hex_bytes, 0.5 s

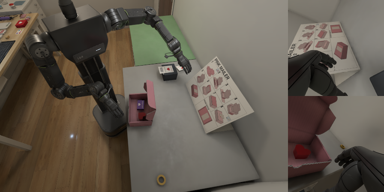R -179 765 398, 26 96 -13, 64 -27 -72, 67, tips 13 -1 104, 18 79 106, 3 79 105, -10 79 102, -23 80 90. L 286 738 741, 39 91 12, -41 5 91, 81, tips 12 7 104, 18 -86 105, 4 -86 105, -11 -86 102, -23 -85 87. Base. Camera 867, -2 83 56, 100 3 0

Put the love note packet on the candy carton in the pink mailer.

8008008008008008002BE800800800800800800800800800800800800800800800598C26A007F599F7E0002800800800800800800800800800800800800800800800800800800
